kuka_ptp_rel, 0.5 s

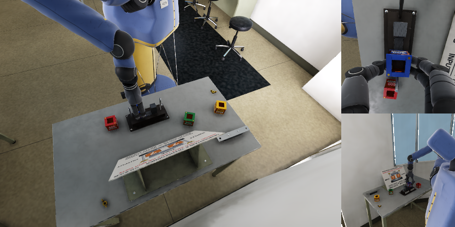R joints 25 120 -44 129 -60 12 151, 369 -672 103, 2 1 -100, 80 -60 0, 46, tips 0 -34 176, 15 34 178, -15 34 178. Torso joints 604. Base. Camera 728 -991 783, -25 48 -84, 86 50 3

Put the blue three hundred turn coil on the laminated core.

PTP_REL {A1 -0.15, A2 -0.73, A3 -1.13, A4 -0.11, A5 0.66, A6 -1.23, A7 -0.19}
GRIP(31.5)
